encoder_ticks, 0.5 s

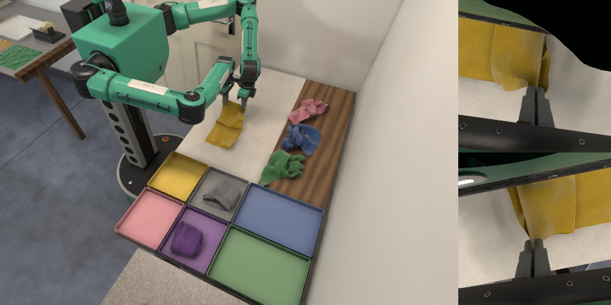R joints 85 -7 -99 92 -97 87 -82, 437 163 85, 4 -8 -100, 2 -100 8, 2. L joints 99 40 -115 108 95 -66 -114, 534 169 90, -6 -8 -100, -2 100 -8, 2. Torso joints 610. Base. Camera 896 -781 1013, -26 56 -79, 91 42 0
3012,1974,919,3093,942,3035,1119,2,3172,2506,736,3281,3132,1294,746,2,610,0,0,2048

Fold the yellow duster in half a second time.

3005,1906,908,3012,954,3055,1106,2,3157,2569,734,3282,3134,1320,685,0,610,0,0,2048
